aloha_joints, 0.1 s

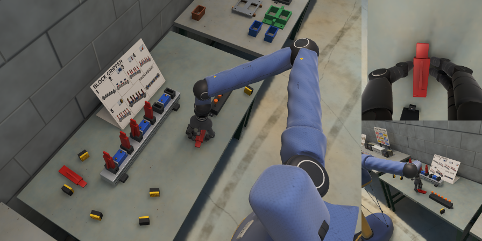R joints 102 78 -125 120 -69 -9 116, 526 -529 23, -1 1 -100, 97 23 -1, 38, tips 0 -31 177, 15 29 178, -15 29 178. Torso joints 729. Base. Camera 198 259 1379, 28 -50 -82, -87 -49 0
[1.774, 1.357, -2.173, 2.087, -1.198, -0.154, 2.027, 0.25, 0.000, -0.031, 0.177, 0.015, 0.029, 0.178, -0.015, 0.029, 0.178, 0.729, 0.000, 0.000, 0.000]

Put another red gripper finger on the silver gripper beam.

[1.780, 1.359, -2.167, 2.091, -1.211, -0.148, 2.032, 0.13, 0.000, -0.007, 0.167, 0.015, 0.009, 0.172, -0.015, 0.010, 0.172, 0.729, 0.000, 0.000, 0.000]
